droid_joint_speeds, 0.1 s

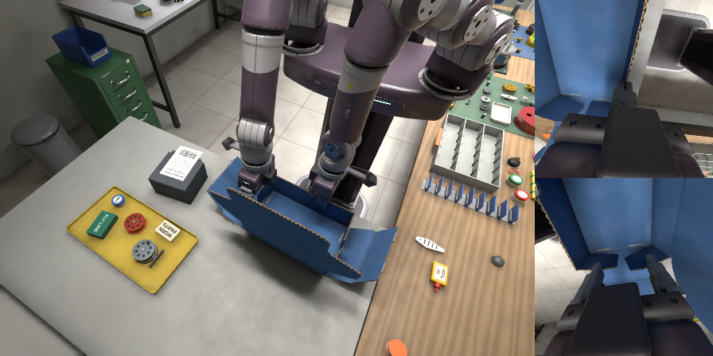R joints -9 31 43 88 -1 17 -79, 422 -129 88, 2 0 -100, 100 -2 2, 78. L joints -30 59 -6 125 -74 0 10, 346 26 67, 2 -1 -100, -100 6 -2, 3. Torso joints 790. Base. Camera 773 83 710, -53 -28 -80, -46 89 0

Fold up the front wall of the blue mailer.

[-0.06, 0.05, 0.02, -0.02, 0.00, -0.05, 0.06, 0.17, 0.00, 0.00, 0.01, -0.02, 0.00, 0.00, 0.00, 1.00, 0.000, 0.000, 0.000, 0.00]
